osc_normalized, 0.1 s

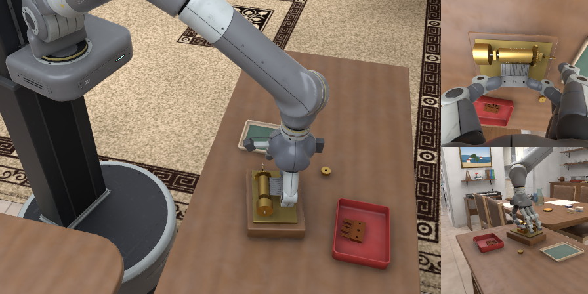R 721 12 78, -4 4 -100, -50 86 6, 46, tips 0 -36 159, 30 95 176, 0 33 162, -30 95 176. Camera 977 -684 898, -38 61 -69, 85 53 0

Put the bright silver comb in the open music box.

[0.000, 0.000, -0.012, 0.000, 0.000, 0.000, 0.59, 0.000, 0.000, 0.000, 0.000, 0.000, 0.000, 0.000, 0.000, 0.000, 0.000, 0.000, 0.000]
